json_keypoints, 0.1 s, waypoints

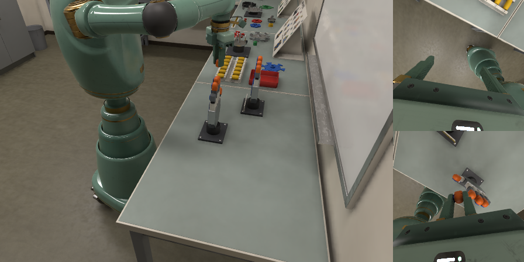R 491 -142 276, 0 0 -100, 61 -79 0, 21. L 292 437 304, 0 0 -100, 0 -100 0, 110. Base. Camera 491 -1131 711, -7 79 -61, 100 8 0
{"right": {"points": [490.5, -142.1, 395.6, 478.5, -125.6, 275.5, 503.7, -158.4, 275.6]}, "left": {"points": [292.8, 437.6, 424.1, 292.4, 372.4, 304.2, 292.5, 502.4, 304.0]}, "base": [0.0, 0.0, 0.000]}

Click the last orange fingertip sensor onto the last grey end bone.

{"right": {"points": [487.8, -162.8, 408.2, 481.1, -156.2, 288.1, 496.0, -170.1, 288.2]}, "left": {"points": [292.4, 436.9, 424.6, 292.4, 371.9, 304.6, 292.5, 501.9, 304.6]}, "base": [-0.1, 0.1, -0.001]}
